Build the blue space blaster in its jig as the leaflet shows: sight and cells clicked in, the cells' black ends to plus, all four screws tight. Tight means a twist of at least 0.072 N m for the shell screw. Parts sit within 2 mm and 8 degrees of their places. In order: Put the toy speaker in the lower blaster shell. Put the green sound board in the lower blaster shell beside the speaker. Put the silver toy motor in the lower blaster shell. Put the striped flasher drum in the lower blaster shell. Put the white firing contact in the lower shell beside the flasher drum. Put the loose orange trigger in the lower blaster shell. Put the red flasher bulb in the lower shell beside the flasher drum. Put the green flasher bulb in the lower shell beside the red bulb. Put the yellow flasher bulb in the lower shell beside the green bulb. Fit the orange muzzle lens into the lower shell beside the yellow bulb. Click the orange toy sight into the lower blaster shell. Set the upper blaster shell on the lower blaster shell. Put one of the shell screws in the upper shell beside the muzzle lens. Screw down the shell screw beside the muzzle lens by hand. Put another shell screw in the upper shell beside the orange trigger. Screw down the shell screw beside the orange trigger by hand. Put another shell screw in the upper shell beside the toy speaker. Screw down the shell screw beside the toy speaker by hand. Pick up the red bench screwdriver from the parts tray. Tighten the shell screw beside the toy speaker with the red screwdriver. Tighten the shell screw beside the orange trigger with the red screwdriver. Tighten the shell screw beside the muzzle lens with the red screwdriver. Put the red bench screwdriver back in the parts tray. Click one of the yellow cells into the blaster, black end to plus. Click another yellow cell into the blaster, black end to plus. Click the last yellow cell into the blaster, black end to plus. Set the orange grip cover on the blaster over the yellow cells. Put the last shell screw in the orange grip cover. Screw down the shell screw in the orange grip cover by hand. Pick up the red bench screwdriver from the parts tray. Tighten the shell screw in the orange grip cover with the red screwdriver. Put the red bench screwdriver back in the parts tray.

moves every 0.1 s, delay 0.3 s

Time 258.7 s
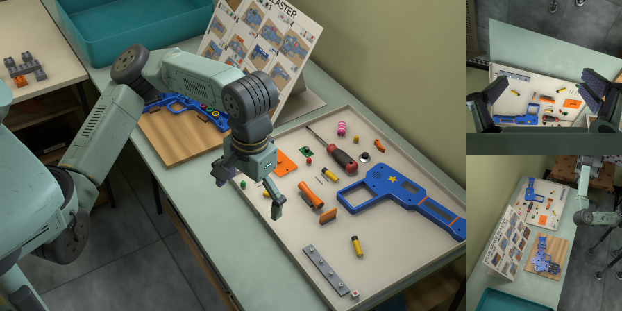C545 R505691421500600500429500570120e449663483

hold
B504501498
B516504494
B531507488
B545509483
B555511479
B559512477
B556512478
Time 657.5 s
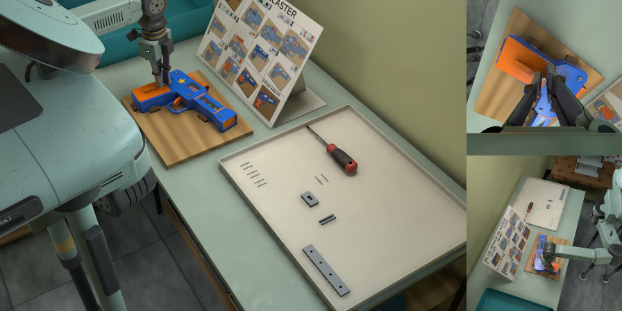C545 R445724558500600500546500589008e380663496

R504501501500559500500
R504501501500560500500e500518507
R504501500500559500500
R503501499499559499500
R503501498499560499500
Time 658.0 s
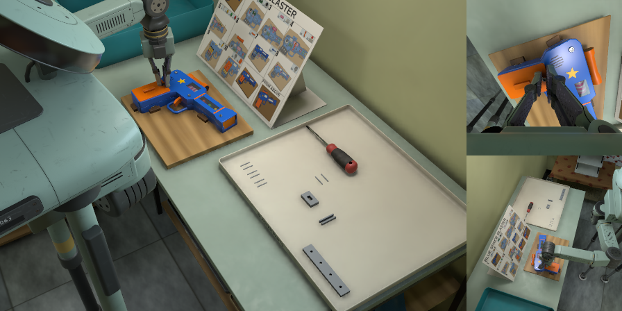C545 R446724559499600500599501513008e379670499

R503501498500560500500
R502501497500558500500
R502501497500557500500e500498499
R501501497499559500500
R500501497499558500500
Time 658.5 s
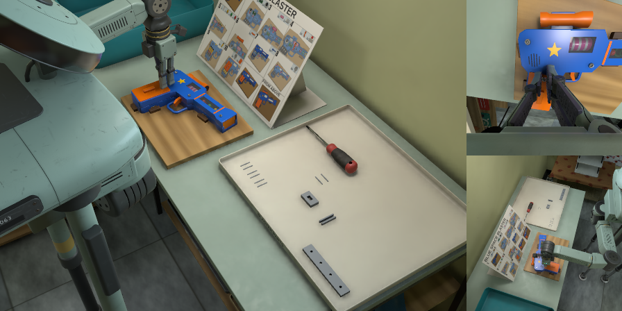C545 R448724559500600500567500425008e379677502

R500501497499559500500e498502499
R499501497500559500500e498492496
R498501498500557500500
R498501498499558500500
R498501499499558500500e498499498
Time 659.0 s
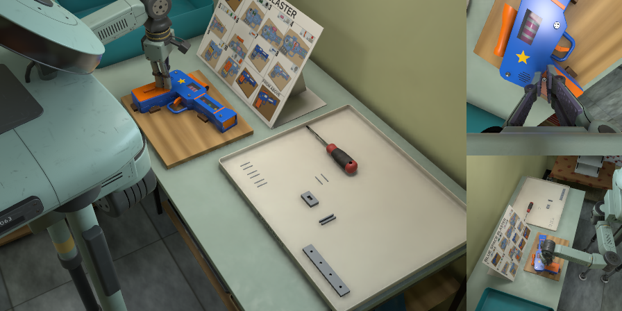C545 R448724557500600500457500410008e379678501

R498501499500556500500e498495497
R499501500500536500500
R500500500
hold
R501500500500500500500
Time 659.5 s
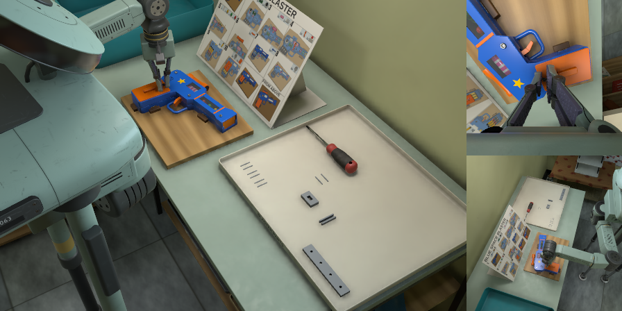C545 R447724556500600500400500490008e377677500

R500500500500500500514
R501500500500499500506
R501500500500494500500
R501500500500475500500
R502500500500455500500
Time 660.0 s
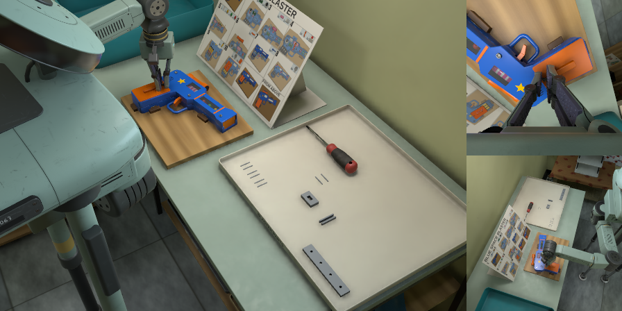C545 R446724556500600500400500503009e377677500

R503500501500444500500
R503500502500442500500
R502500503501441500500
R501500503500442500500
R501500503500442500500e504483496
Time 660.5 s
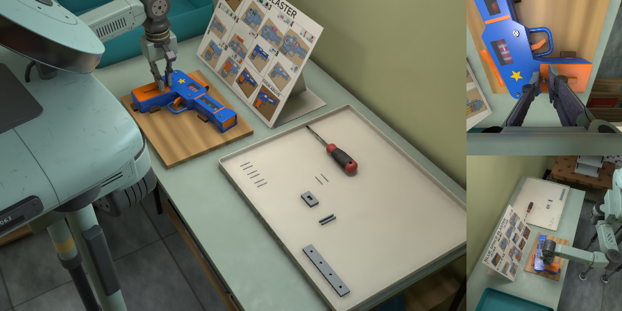C545 R447724556500600500414499450014e378674500

R501500503500442500500
R499500503501441500500e502490497
R499500503501442500500e499500500
R498500503500443500500
R498500503500442500500e499502500
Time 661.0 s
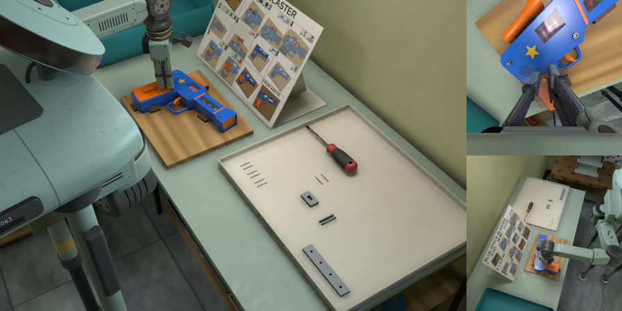C545 R448724558499600500503500400014e381665498

R497500502500441500500e499501499
R497500501500442500500e498500498
R497500501501441500500e498502499
R497500500501441500500
R497500499500442500500e498502499
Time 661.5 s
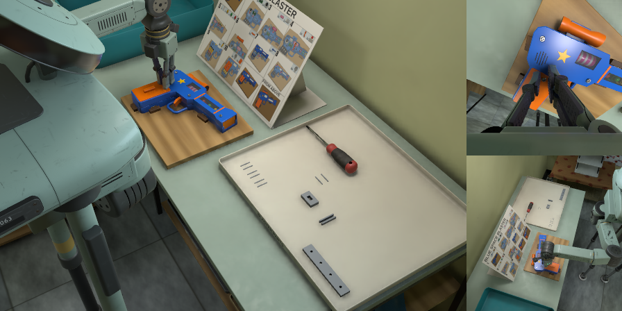C545 R447724559500600500593500463014e381665498

R497500499500441500500e498502499
R498501498500441500500e498499498
R498500498500445500486e497503499
R499500498500463500500
R499501499500482500500
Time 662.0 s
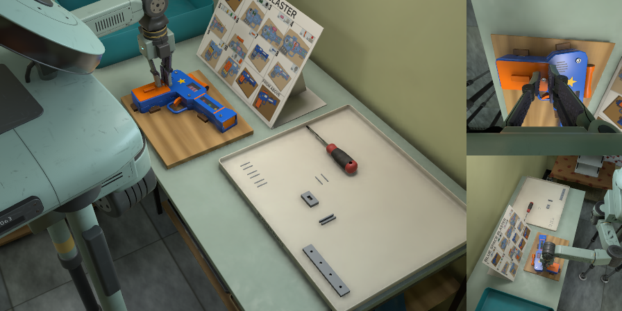C545 R446724559500600500583500555014e380666498

R500500500500497500500
R500501501500509500500
R501501502500529500500
R502500502500548500500
R503501502500558500500
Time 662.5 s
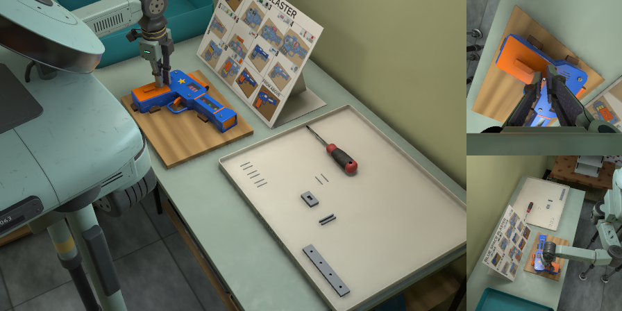C545 R445724558500600500543500590008e379666497

R503501502500559500500
R503501501500558500500
R504500501500559500500e500518506
R504500500500559500500e501517506
R504500499500559499500e500514504
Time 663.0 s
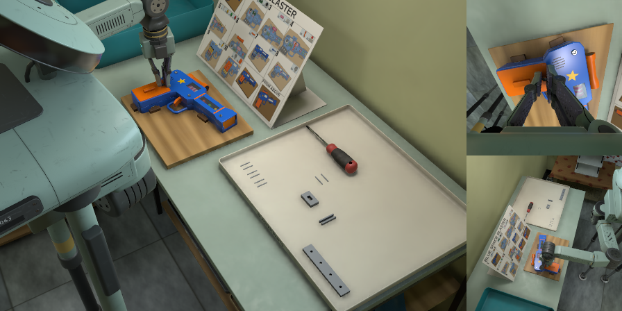C545 R446724559500600500597500524008e379671499

R503500499500560499500
R503500498499559500500e501500501
R503500498500559500500e501493499
R502500497500559500500
R501500497500558500500
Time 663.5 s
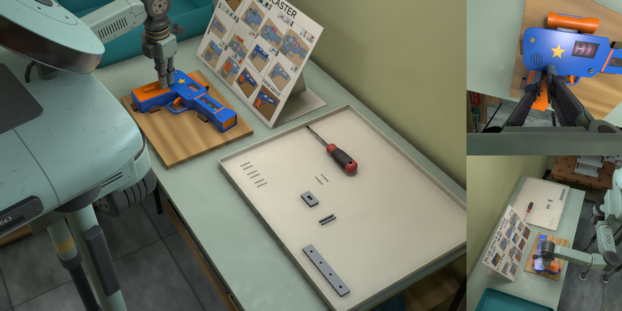C545 R447724559500600500567500426008e379678502

R501500497499558500500e498499498
R500500497499559500500e498495497
R499500497499559500500
R499500497500559500500
R498500498500559500500e498497497
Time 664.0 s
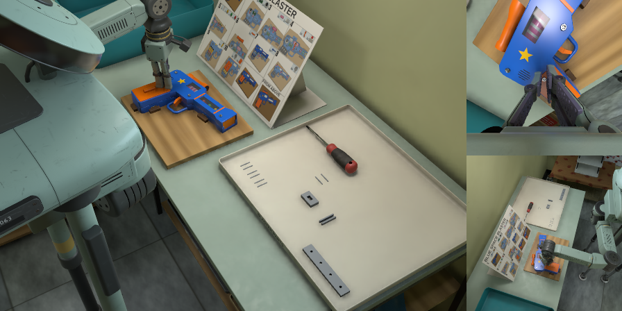C545 R448724557499600500478500402008e379678501

R498500499499558500500
R498500499499554500500
R499500499500535500500
R500500499500514500500
hold
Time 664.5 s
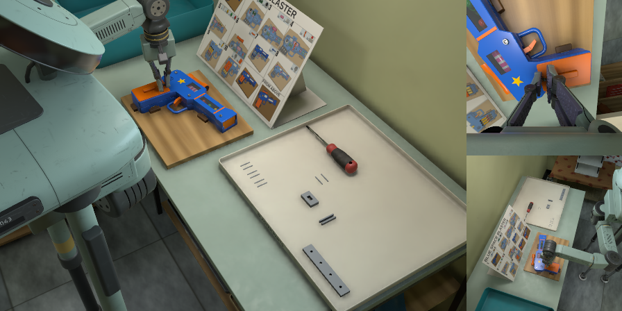C545 R447724556500600500404500472008e378678500

hold
R501500500500499500514
R501500500500494500506
R502500500500475500500e500492498
R502500500500454499500
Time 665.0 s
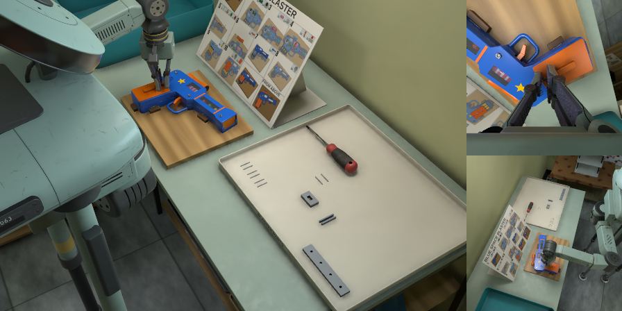C545 R446724556500600500400500503008e377680500

R502500501500443500500
R503500502500441500500
R503500502500441500500
R502500503500441499500
R501500503500441500500
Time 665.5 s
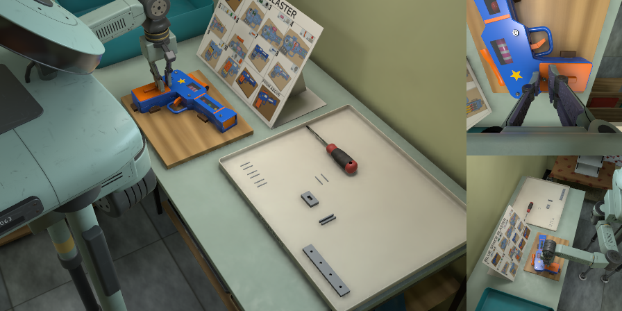C545 R447724556500600500414500450014e378675500

R500500503500442500500
R499500503500442500500
R499500503501442500500
R498500503500442500500e501496499
R498500503500442500500
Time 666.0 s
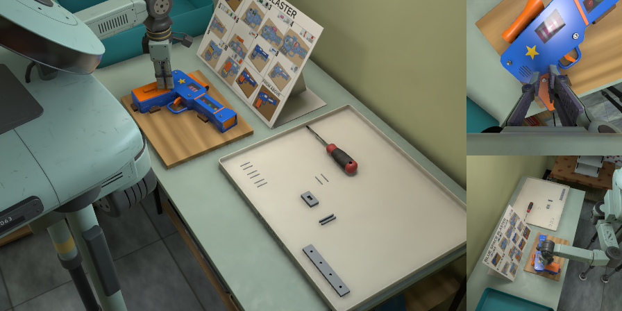C545 R448724558500600500503500400014e380668499

R498500502500443500500e500496498
R497500501501441500500e498503500
R496500501500441500500
R496501500500442500500e498501499
R497500499500441500500e498502499
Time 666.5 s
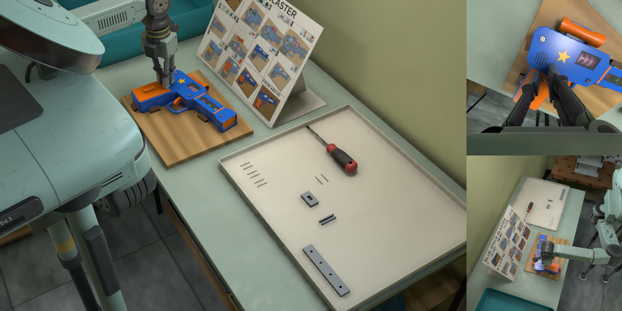C545 R447724559500600500593500463014e381664498

R498500499500441500500
R498500499500441500500e498500498
R498500498500445500486e497502498
R498501498500462500500
R499501499500482500500
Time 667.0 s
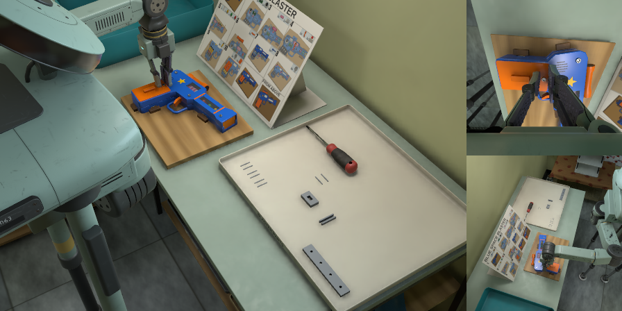C545 R446724559500600500583500555014e380664497

R500500500500497500500
R501500501500509500500
R501500501500529500500
R502500502500548500500
R503500502500557500500
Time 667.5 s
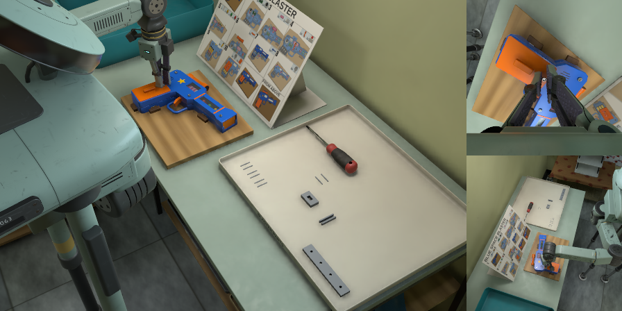C545 R445724558500600500542500591008e379664496

R503500502500558500500
R503500501500558500500
R504500500500558499500
R504500500500559499500
R504500499500559500500
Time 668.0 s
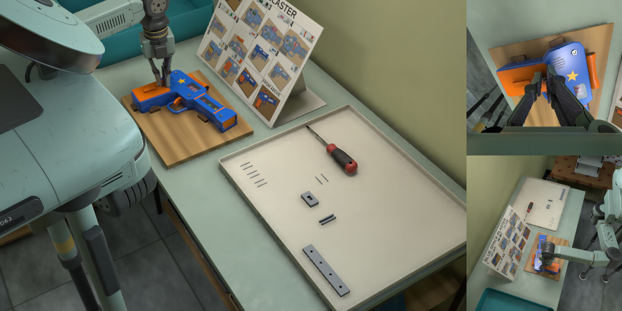C545 R446724559499600500594501533008e379670499

R503500498500559500500
R503500498500558499500
R502500498499558500500
R502500497500559500500e500499500
R501500497500558500500
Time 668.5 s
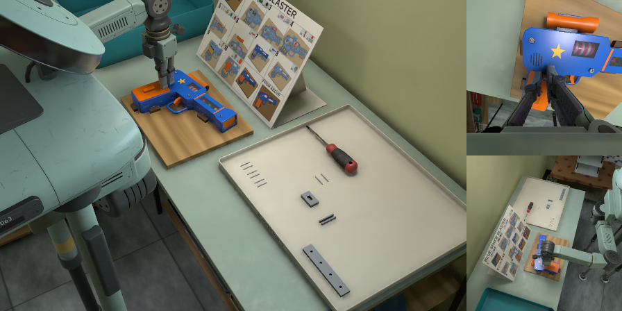C545 R447724559499600500574501433008e379676501

R501500497500558500500
R500500497500560500500e499497498
R499500497500559500500e498493496
R498500498500559500500
R498500498500559500500
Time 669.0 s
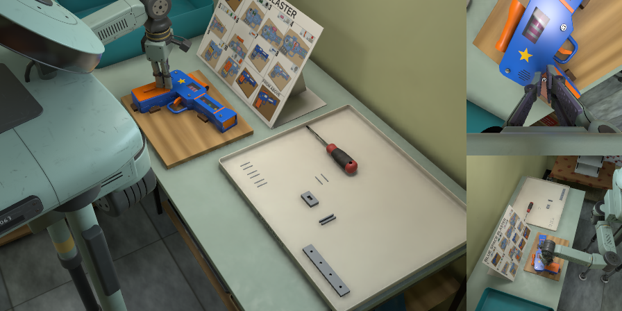C545 R448724557500600500468500405008e379679502

R498500499500559500500e498496497
R497501500500555500500
R498501500500536500500
hold
hold
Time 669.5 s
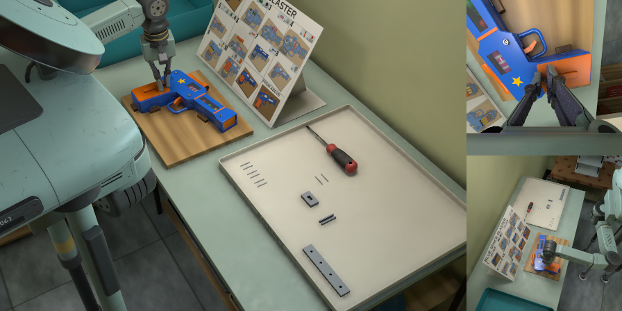C545 R447724556500600500402500482008e377678500

hold
R501501500500500500514
R501501500500500500507
hold
R499501500
R498497500
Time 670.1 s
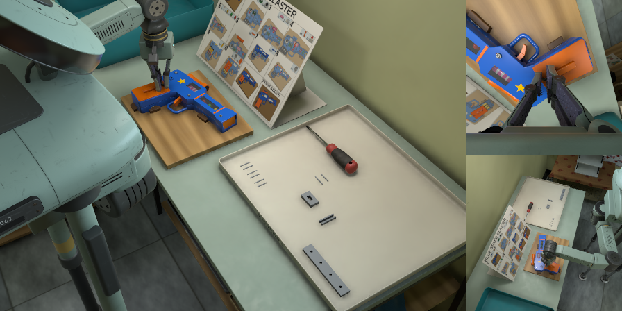C545 R446724556500600500400500503008e377678500

R498491500
R500486500
R501484500
R500488500
hold
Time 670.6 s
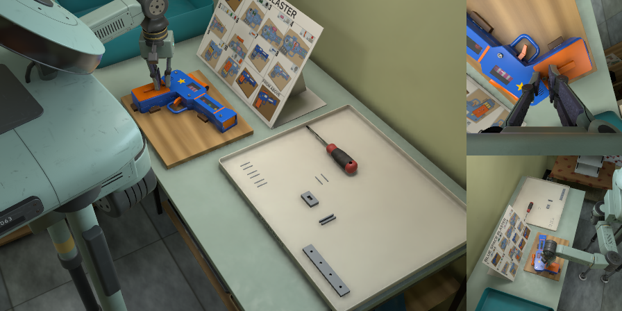C545 R446722556500600500400500503015e377678500

hold
hold
R505497497501500500531e502494500
R513495493502499500500
R527495485504496500500
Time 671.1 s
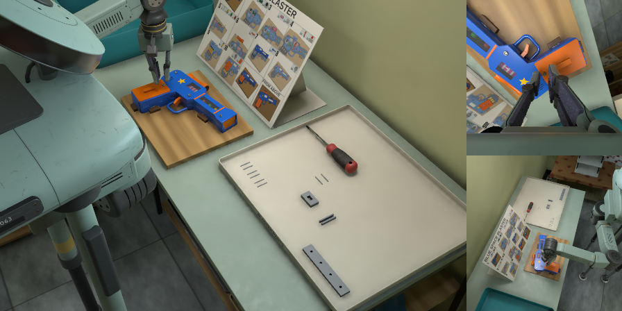C545 R446718556500600500400500503015e378675500

R540497477505494500500
R549498472507494500500
R552499470508493500500
R552500470507493500500
R554500469507493500500
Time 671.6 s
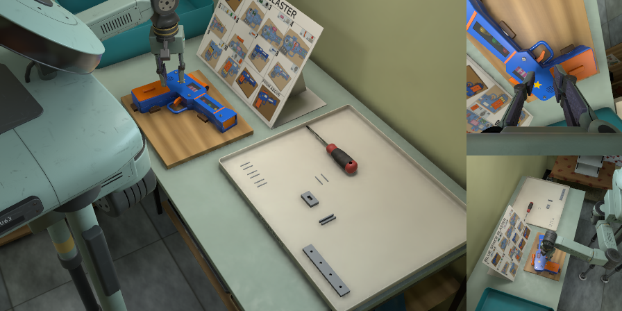C545 R457716550500600505400500498039e381671501

R554500469508493500500
R553500469508493501500e549492522
R554501469507493501500e556494522
R554501470507493501500e561489516
R553500469508493501500e566494514
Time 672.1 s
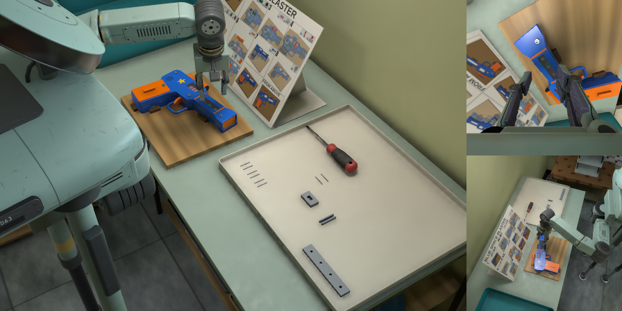C545 R485716535497598520401500485046e398662510

R552500469508493501500e569501511
R554502468507493501500e573497503
R553501470508493502500e573490493
R554500468508493502500
R553501469508493502500
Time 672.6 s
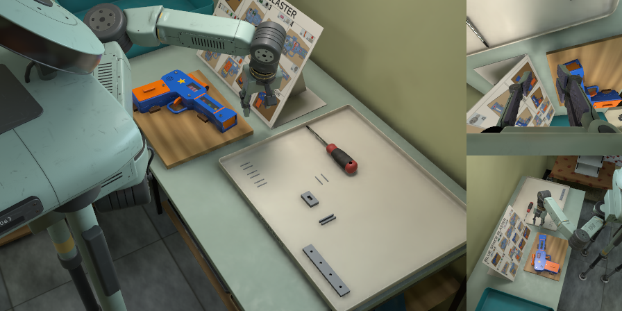C545 R514716519490594532404500472046e431659519

R554501468507493502500
R552501470507494502500
R550503470507494502500
R547506472507494502500e557506463
R538510478505496502500
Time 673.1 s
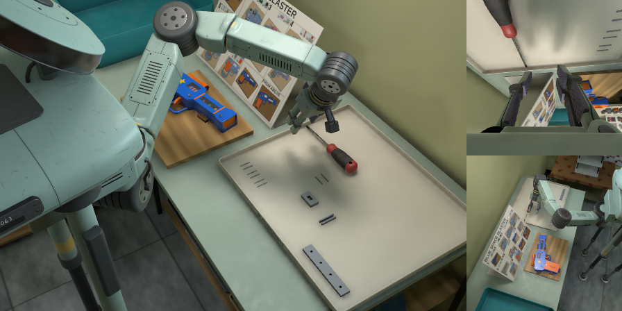C545 R542716503480588543409499459046e471656512

R528513484504497501500
R516516492
R507514497501500500500
R502509500500500500500
hold
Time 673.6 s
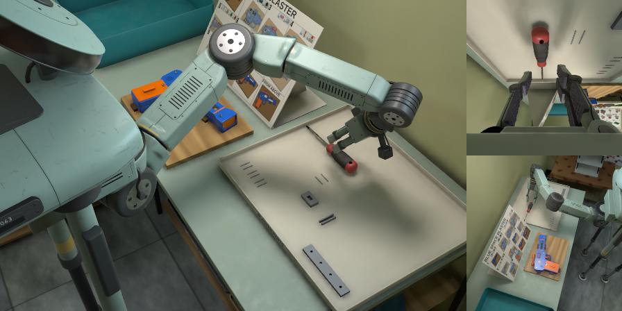C545 R564720491472582549413500450046e499660495

R500501500
hold
hold
hold
hold
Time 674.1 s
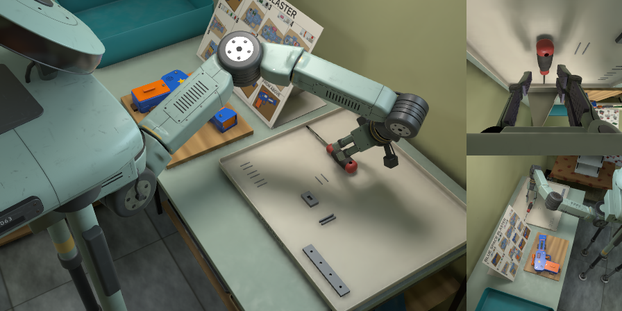C545 R566724490471582550414500450046e501663494

R499506501500501500500
R498513501
R499518501
R500519500
R500517500
R499514500
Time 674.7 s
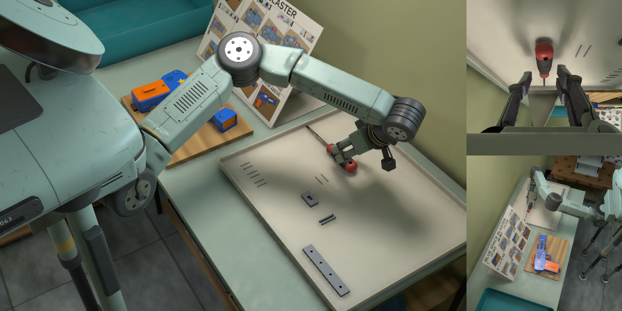C545 R566728490472582550413500451046e501664495

R500509500
R500506500
hold
hold
R500500500500500500460
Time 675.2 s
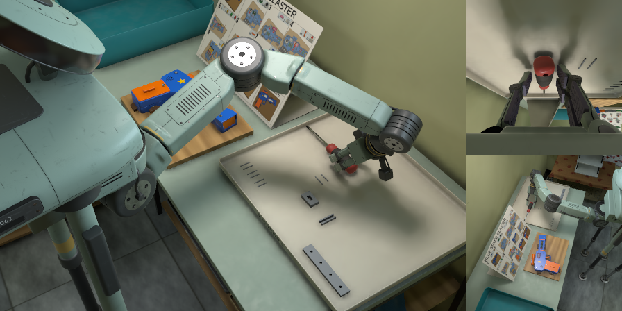C545 R566735490472582550413500451046e502668496

R500500500500500500460
R500500500500500500460
R500500500500500500460
R500500500500500500464
hold
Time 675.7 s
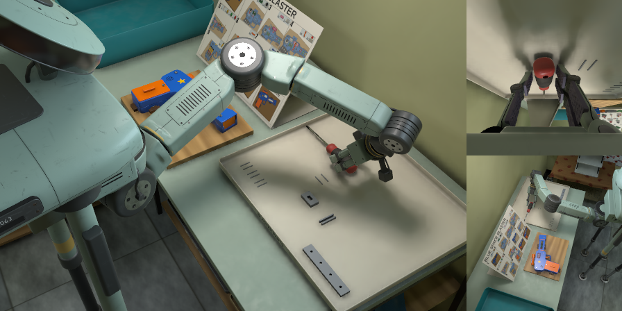C545 R566735490472582550413500451039e502668496

hold
hold
hold
hold
R500494500
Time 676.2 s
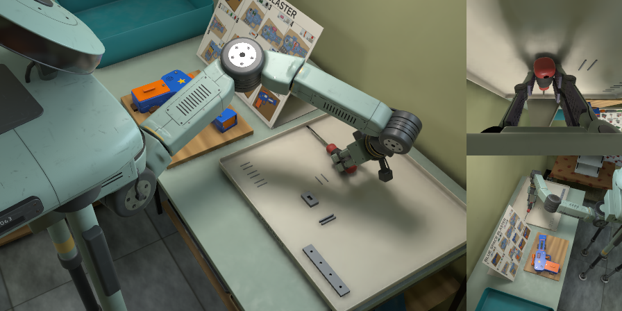C545 R566735490472582550413500451032e502668496

R500487500
R500479500
R500475500
R500478500
R500486500
R500493500
hold
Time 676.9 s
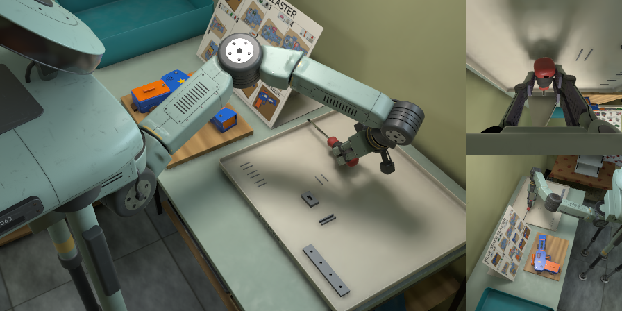C545 R566728490472582550413500451032e501664495

hold
hold
R499491501
R496480502499498500500
R486468506495490497500
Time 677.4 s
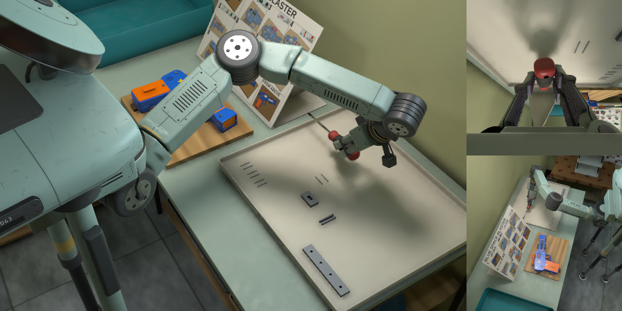C545 R566724490472582550413500451032e501662495

R474462512491482494500
R463462518489476492500
R458466521488472490500
R455471523489469488500
R453474524489468486500
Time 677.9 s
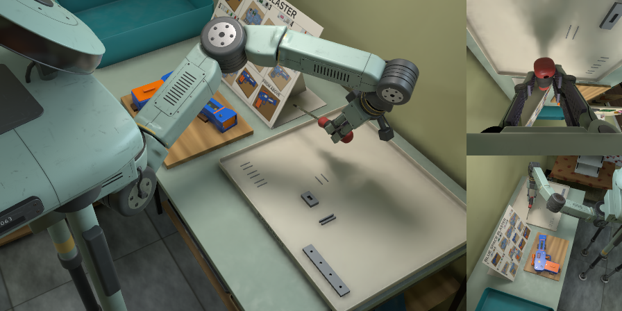C545 R558710493470588537423501436032e493656498

R452476525491468485500e427499528
R452476526493469484500e425506524
R451477528494469484500
R452479527496470484500
R451480528499470483500
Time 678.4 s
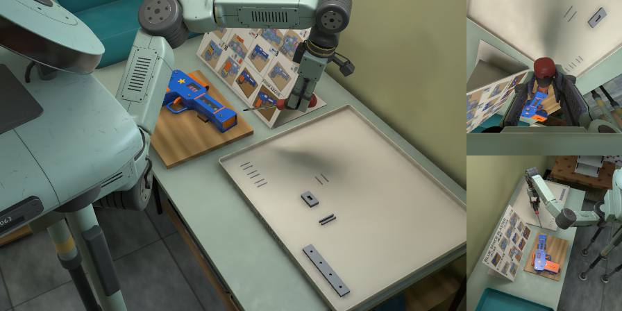C545 R537697504480598509462501407032e460650512

R452481528501470483500e422508492
R452483528502471483500e430521493
R452484530504471483500e433524488
R451485530506471484500
R450486530508471485500
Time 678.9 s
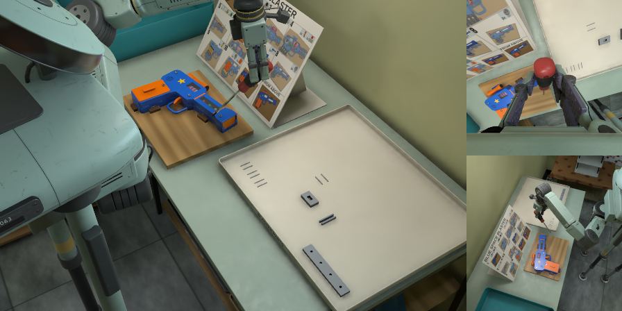C545 R508685519514599503523500403032e418653514

R451488530510471486500
R449490531512470487500
R448492531513469488500
R447493531515469489500
R448495531516469491500
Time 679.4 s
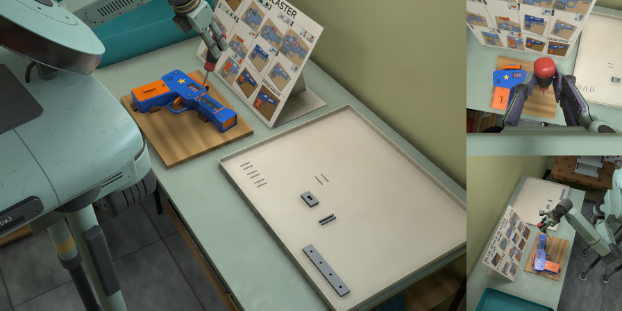C545 R482678535533589531569499428032e385662501

R449498530517470493500
R457504525514475496500
R465508520512479497500e489512488
R478512513508486499500e494514498
R490513507504493500500
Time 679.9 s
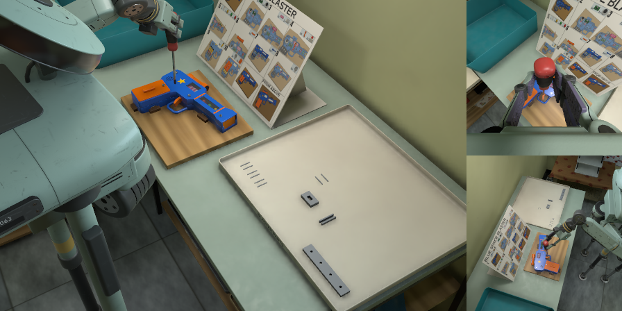C545 R455675550519569569597499474032e365667480

R497509502
hold
R500501500
hold
hold
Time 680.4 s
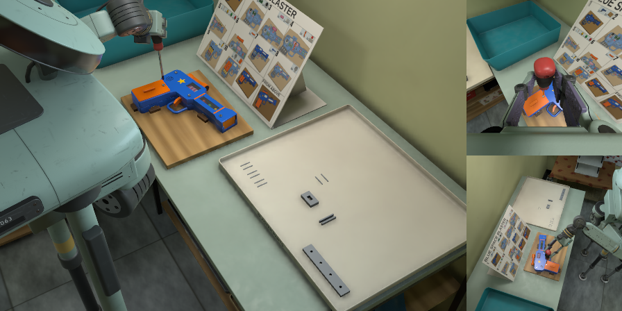C545 R446680555507562578600499491032e362672476

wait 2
R500504500
R500507500
R499507500
R500505500
R500504500
R500504500499500500500
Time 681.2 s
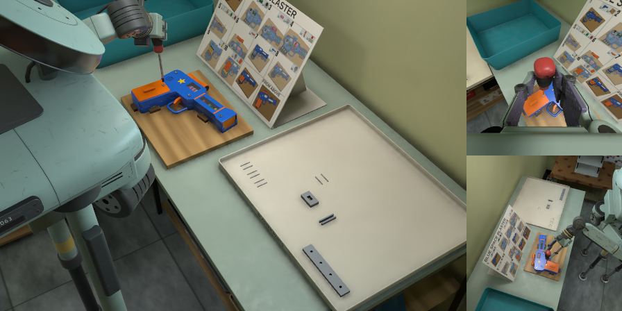C545 R446683555507562578600499491032e362672476

R500504500499501500500e499508503
R500504500500503500500e498517505
R499504500500509500500e495537506
R498504501500516500500e493548502
R497504502499523500500e495560502
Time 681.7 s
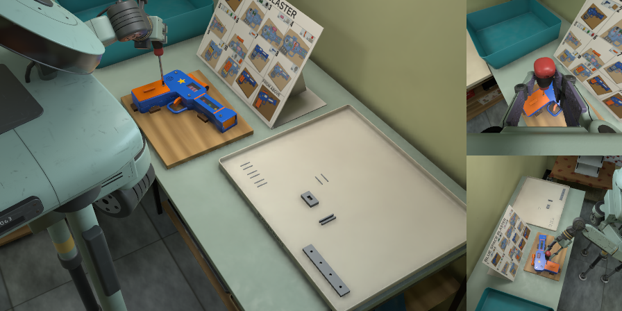C545 R446684555508563578600499491032e361674477

R497504502499527500500e498558500
R497504502499529500500
R498504502500529500500
R498504502500529500500
R498504503500529500500
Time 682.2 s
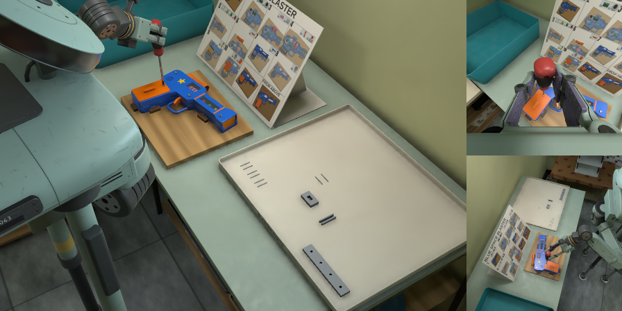C545 R445684555535562570590499456032e359698478

R499504503499529500500
R499504503500530501500
R500504503500530501500
R500504503500530501500
R501505503500530501500
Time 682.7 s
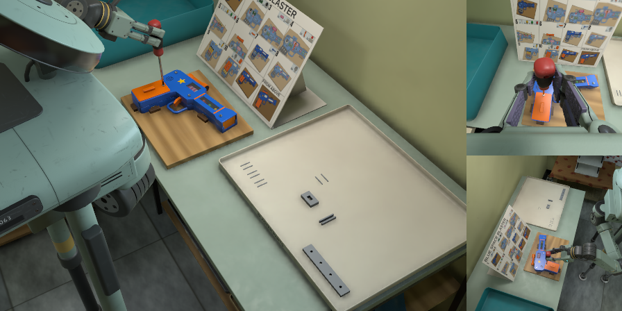C545 R444685556565562543556499417032e362710480

R501505503500530501500
R501505503500530501500
R502505503500531501500e517479523
R502505503500531501500e515469520
R502505502500530501500e517466520
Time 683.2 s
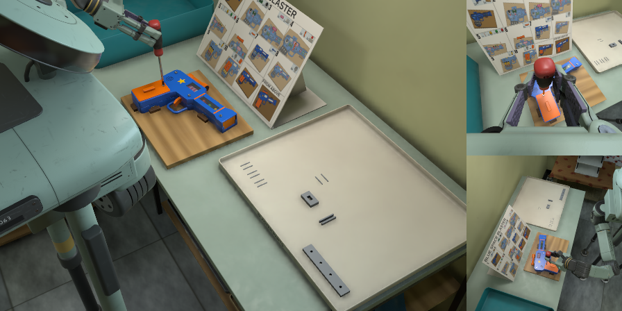C545 R443685558578562506508499400032e369709492

R502505502501526501500
R502505501501521501500
R502505501501513501500e509482507
R501505500
hold
